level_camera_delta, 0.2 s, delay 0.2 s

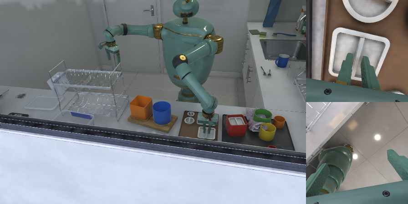R -347 733 1620, 0 100 0, -71 0 70, 110. L 253 964 1041, 0 100 0, -97 0 26, 17. Base. Camera 994, -4 57 82, 100 7 0

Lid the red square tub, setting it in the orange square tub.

R500500500 L500509500500500500500 B500500500
